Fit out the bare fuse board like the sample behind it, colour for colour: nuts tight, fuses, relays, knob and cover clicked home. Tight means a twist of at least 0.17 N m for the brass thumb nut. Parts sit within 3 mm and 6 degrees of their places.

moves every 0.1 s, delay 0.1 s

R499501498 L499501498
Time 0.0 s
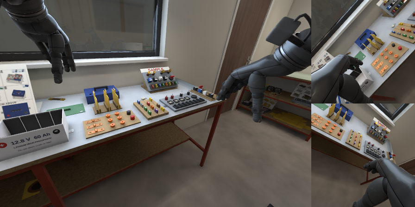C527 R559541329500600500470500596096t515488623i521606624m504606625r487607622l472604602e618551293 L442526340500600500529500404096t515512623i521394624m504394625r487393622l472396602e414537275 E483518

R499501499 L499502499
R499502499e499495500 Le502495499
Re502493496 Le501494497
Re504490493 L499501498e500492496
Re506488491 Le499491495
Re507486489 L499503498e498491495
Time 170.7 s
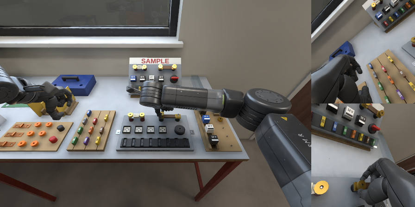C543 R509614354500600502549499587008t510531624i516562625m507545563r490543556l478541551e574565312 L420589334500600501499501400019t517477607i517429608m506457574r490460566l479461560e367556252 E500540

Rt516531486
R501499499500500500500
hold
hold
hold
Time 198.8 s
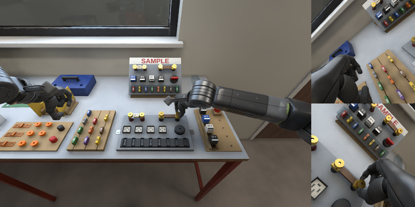C543 R529614354499600500491500600006t512532623i517563625m506544567r490540559l479539554e605565299 L419589334500600500499500400019t517477607i517429608m506457574r490460566l479461560e367557252 E500540

R502498499500530499500t508528488m500500497r500501498l500501498
R502498499500530499500
R502498499500531499500
R503498498500531499500t511529488i503471487m500501499r500501499l500501499
R503498498500526499500e478501510
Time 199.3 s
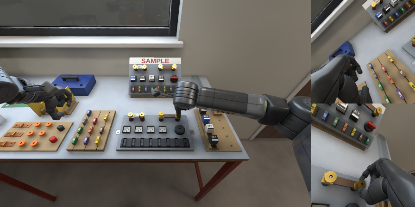C543 R529614354500600500539500592006t510532623i518563625m506544564r490541557l478540551e594566305 L420589334500600500499500400019t517477607i517429608m506457574r490460566l479461560e367556251 E500540

R503498498500519499500t514529488m500501499r499502499l500501500
R503499498500513500500
R502499498500498500500t515530487l500501500 L502498498
hold
R502498498t516530487
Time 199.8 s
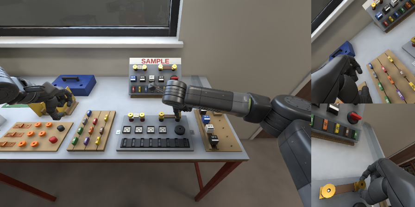C543 R529614354500600501555499584007t509532623i517563625m506545563r490543556l478542551e591567306 L420590334500600500499500400019t517477607i517429608m506457574r490460566l479461560e368557251 E500540

hold
hold
R501499499500500500500t516530486
hold
hold
Rt517531486
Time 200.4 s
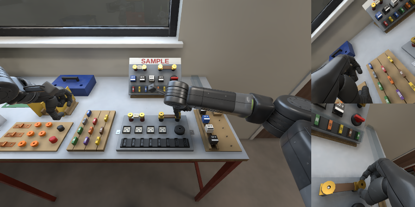C543 R529614354500600501553499585007t511531623i517563625m506545562r490543556l478542551e591567306 L420589334500600500499500400019t517477607i517429608m506457574r490460566l479461560e367557252 E500540

R501499499500500500500
hold
hold
Rt518531486i504472488
hold
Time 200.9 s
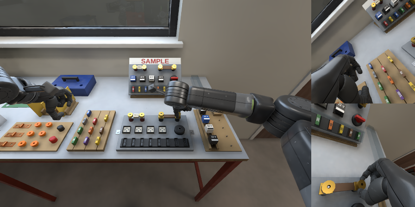C543 R529614354500600501552499586008t511531623i517563625m506545562r490543556l478542551e591567306 L419589334500600500499500400019t517477607i517429608m506457574r490460566l479461560e367557252 E500540

Rt510517495i501485495
R501499499500502500500t499500500i501500500
R502499499500503500500t499499500i501501500
Rt500499500i501501500
R501499498t501499500i501502500
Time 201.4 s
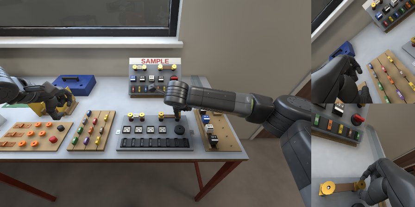C543 R529614354500600501554499584011t510529624i516565625m506545562r490543556l478542551e591567307 L419589334500600500499500400019t517477607i517429608m506457574r490460566l479461560e367557252 E500540

Rt501498500i501502500
Rt502493500i499507500m500499504r500500503l501498502
R501499499t503494500m500499506r500499504l500499503
Ri498504500m500500507r501497505l501498506
Rt502499500i499500500m500500506r500498505l500499504
Rm500500506r500500504
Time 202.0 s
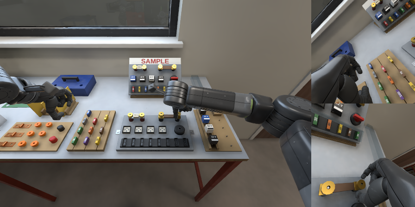C543 R529614354500600501554499584020t514522624i516572625m506544569r490540561l478540555e591567307 L419589334500600500499500400019t517477607i517429608m506457574r490460566l479461560e367557252 E500540

Rr500501503l500500502
R500493499t501500501r500500502
R497482499r500500502l501500502
R490475499500496500500
R481477500500489500500r500500501
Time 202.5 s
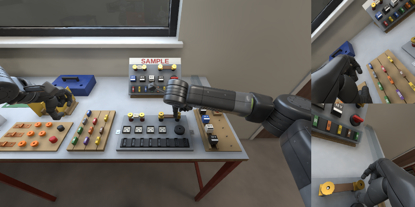C543 R528611354500600501554499584020t515522625i515571625m506544574r490541565l478540559e589565307 L419589334500600500499500400019t517477607i517429608m506457574r490460566l479461560e367557252 E500540

R473486500500483500500
R468494501500480500500
R466498500500480500500e484495506
R464499499500480500500
R463498497500480501500
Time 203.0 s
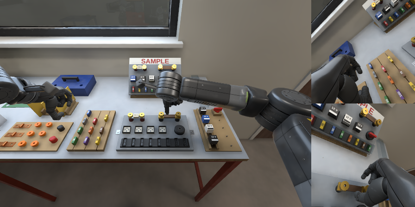C543 R514606355501600501528499596020t515522625i515571625m506544574r490541566l479540559e583562310 L419589334500600500499500400019t517477607i517429608m506457574r490460566l479461560e367557252 E500540

R463499496500479501500
R465499497500479501500
R466499498500479500500
R466498499500480500500
R465498499500480500500e481497504
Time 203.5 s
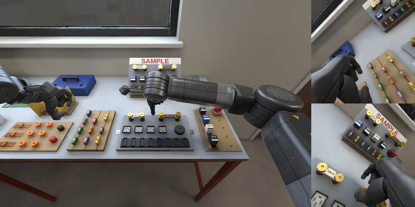C543 R496606354501600500493500600020t515522625i515571625m506544574r490541566l479540559e575562312 L420589334500600500499500400019t517477607i517429608m506457574r490460566l479461560e367557252 E500540

R465499499500480501500e482498503
R465500499500479501500e481499503
R466500499500480501500
R468500500501480500500 L501499499
R474503499501484501500
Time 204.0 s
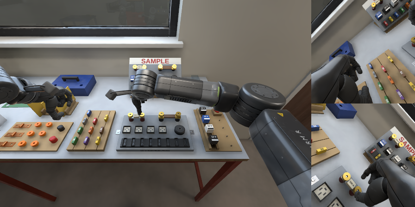C543 R479606354500600500461501592020t515522625i515571625m506544574r490541566l479540559e565562313 L420589334500600500499500400019t517477607i517429608m506457574r490460566l479461560e367557252 E500540

R483510499500490501500
R492513498500496501500
R497512499
R500507500
hold
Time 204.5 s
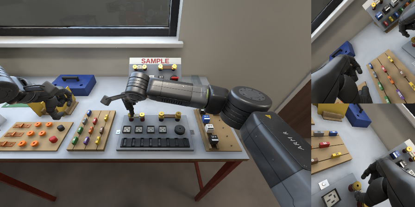C543 R472611354500600500449500586020t515522625i515571625m506544574r490541566l479540559e562565313 L420589334500600500499500400019t517477607i517429608m506457574r490460566l479461560e367557252 E500540

hold
hold
hold
R501502499
R501504499
R501506499
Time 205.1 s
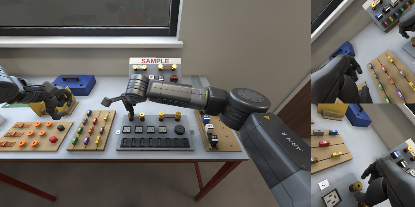C543 R472613354500600500449500586020t515522625i515571625m506544574r490541566l479540559e562566313 L420589334500600500499500400019t517477607i517429608m506457574r490460566l479461560e367557252 E500540

R502505499
R502506499
R502505499
R502505499
R502504499
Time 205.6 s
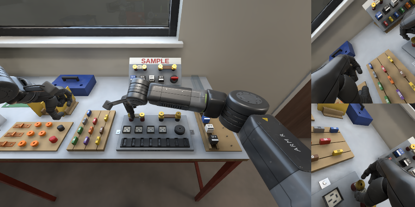C543 R472616354500600500449500586020t515522625i515571625m506544574r490541566l479540559e563568313 L420589334500600500499500400019t517477607i517429608m506457574r490460566l479461560e367557252 E500540

R501502499
hold
hold
hold
R501498500t500505500i500497500
R500497500t500511500i500491500
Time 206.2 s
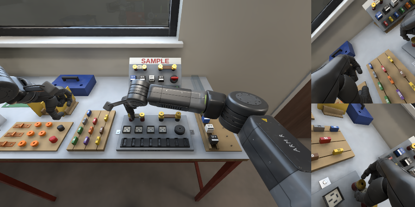C543 R473616354500600500449500586019t515523625i515571625m506544574r490541566l479540559e563568313 L420589334500600500499500400019t517477607i517429608m506457574r490460566l479461560e367557252 E500540

Rt500512499i500489500
Rt500506500i500492500
Rt501507498i501495498
R501498499500502500500t502520494i503483494m500500498r500500498l500500499
R501498499500511500500t504531487i505473488m500500497r500500497l500500497e491495501
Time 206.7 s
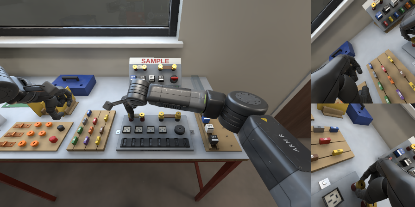C543 R472616354500600500450500587010t515529625i516564625m506544574r490541565l479540559e562568313 L420589334500600500499500400019t517477607i517429608m506457574r490460566l479461560e367557252 E500540

R501498499500522500500t504533486i505471487l501500497
R500498499501529500500t504533485i506469486m500500497r500500497
R500498499501531500500t504532486m500500497r500500497l501501498
R501498500500531500500t506532486m500500497l500500498
R501498500500532500500m500500497r500500497l500500498
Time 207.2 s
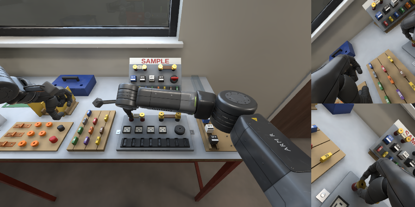C543 R472616354500600500491500600007t510531624i516562625m507544569r490540561l479540555e553568313 L420589334500600500499500400019t517477607i517429608m506457574r490460566l479461560e368557252 E500540

R502498499500532500500t511532486m500500497l500500498e469498497
R502498499500532500500i505472487m500500497r500501497l500501498
R502498499500531500500t515531487i504473488m500500497l500501498
R502499498500530499500e468496493
R502499497500524499500t518530488i503475489m500501498r500501498l500501499
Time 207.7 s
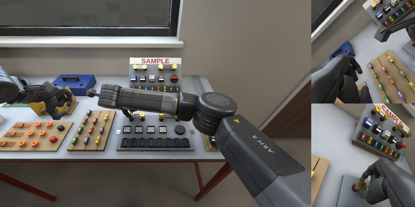C543 R473616354499600501541500591005t505533623i518561625m507544564r490541557l478541552e540568311 L420589334500600500499500400019t517477607i517429608m506457574r490460566l479461560e368556252 E500540

R502498497500517499500e482491495
R502499498500512500500t521528489
R502499498500510500500t521529488i500474488r499501499
R501499498499511500500t522530486i500472486
R501499499500500500500t523531486
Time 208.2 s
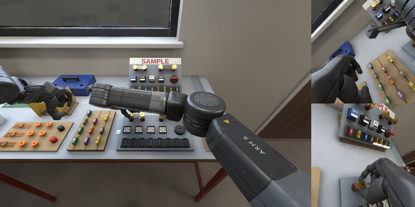C543 R473616355500600501561499580005t505533623i518561625m507545563r490543556l478542551e533566309 L420590334500600500499500400019t517477607i517429608m506457574r490460566l479461560e368557252 E500540

Rt524532486i502473488
hold
hold
hold
hold
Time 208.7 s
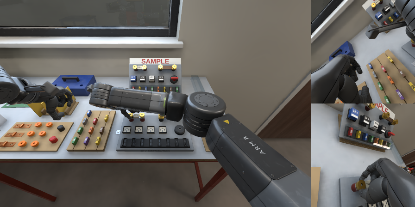C543 R473616355500600502557499582006t507532623i519561625m507545563r490543556l478542551e534566310 L420589334500600501499501400019t517477607i517429608m506457574r490460566l479461560e368557252 E500540

Rt522531486i502474488 Lt500501501i499498502
Lt501506509i498491511
Lt501518516i497478516
Ri503475489 Lt501528515i499471512
Lt499528507i501477504
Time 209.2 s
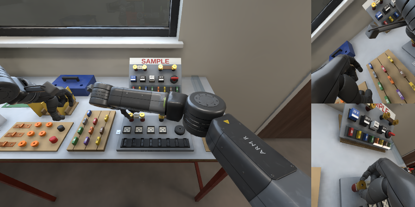C543 R473616355500600501557499582007t507532624i518561625m507545563r490543556l478542551e534566309 L420590334500600500499500400048t518494622i514407624m506457574r490460566l479461560e368557252 E500540

Lt499517501i501489500
Rt520531486i499472486 Lt498506499i501496499
Lt498503499i500499500
hold
Rt519530487i501474488
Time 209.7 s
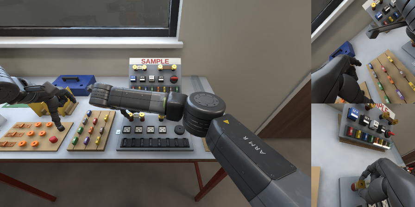C543 R473616355500600501557499582007t509531624i518562625m507545563r490543556l478542551e534566310 L420590334500600500499500400072t515512623i515394624m506457574r490460566l479461560e368557252 E500540

Rt517529488i502476489
Rt510514496i500488496
Rt499500500i499500500
Rt500499500i499501500
Rt501498500i499502500
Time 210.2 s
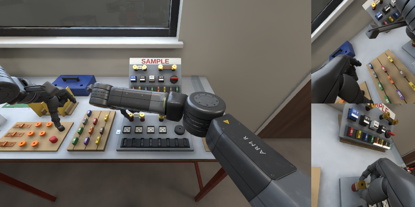C543 R473616355500600501557499582009t507530624i518563625m507545563r490543556l478542551e534566310 L420590334500600500499500400072t515513623i515394624m506457574r490460566l479461560e368557252 E500540

Rt502498500i500502500
Rt502497500i500503500
Rt504492500i499508500m500499504r500498503l500500502
Rt505494501i498507500m500498507r500498506l500499503
Ri498503500m500498508r500499505l500499503
Rt503500500m500500506r500500503l501498505
